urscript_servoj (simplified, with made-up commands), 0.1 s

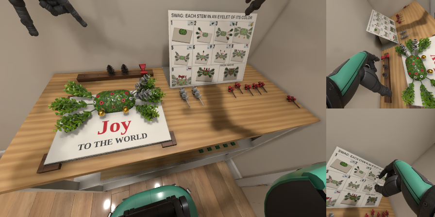R joints 150 80 -94 128 59 -87 63, 520 -327 1122, 47 -16 -87, 81 -31 50, 10, tips 15 29 124, 15 65 125, 6 44 74, -10 40 66, -21 39 59. L joints 120 45 -76 76 118 -81 -34, 598 153 1051, 3 -7 -100, -33 94 -8, 69, tips 15 11 123, 16 -103 125, 5 -43 80, -10 -41 66, -22 -39 60. Torso joints 132. Base. Head -14 36. Camera 204 -21 1157, 59 -20 -78, -23 -97 7
right: servoj([2.6095, 1.3876, -1.6404, 2.2333, 1.0281, -1.5192, 1.0960])
right: rq_move(227)
right: set_thumb([0.015, 0.029, 0.124])
right: set_index([0.015, 0.065, 0.125])
right: set_middle([0.006, 0.044, 0.074])
right: set_ring([-0.010, 0.040, 0.066])
right: set_little([-0.021, 0.039, 0.059])
left: servoj([2.0880, 0.7884, -1.3182, 1.3323, 2.0561, -1.4100, -0.5885])
left: rq_move(72)
left: set_thumb([0.015, 0.011, 0.123])
left: set_index([0.016, -0.103, 0.125])
left: set_middle([0.005, -0.043, 0.080])
left: set_ring([-0.010, -0.041, 0.066])
left: set_little([-0.022, -0.039, 0.060])
set_torso([0.132])
set_base([0.000, 0.000, 0.0000])
set_head([-0.2458, 0.6295])

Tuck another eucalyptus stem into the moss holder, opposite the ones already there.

right: set_middle([0.007, 0.043, 0.074])
right: set_ring([-0.010, 0.040, 0.065])
left: rq_move(66)
left: set_thumb([0.015, 0.012, 0.123])
left: set_index([0.015, -0.106, 0.124])
left: set_middle([0.006, -0.043, 0.075])
left: set_little([-0.021, -0.039, 0.060])
set_head([-0.2475, 0.6295])
